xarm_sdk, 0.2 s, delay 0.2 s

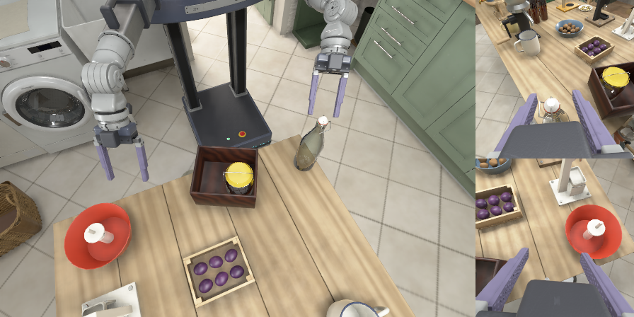R 695 -464 232, 50 -23 -84, -42 -91 0, 80. L 741 64 284, 67 -41 -62, -52 -86 0, 54. Camera 1039 -286 785, -45 16 -88, 37 93 -2
right.set_servo_cartesian([694.6, -464.3, 231.6, 179.9, -33.1, -24.5])
right.set_gripper_position(850)
left.set_servo_cartesian([740.7, 64.4, 284.4, -179.9, -51.9, -31.3])
left.set_gripper_position(574)

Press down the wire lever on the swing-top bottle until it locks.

right.set_servo_cartesian([694.6, -464.3, 232.0, 179.9, -33.0, -24.5])
left.set_servo_cartesian([742.8, 64.0, 272.7, -179.8, -47.8, -31.3])
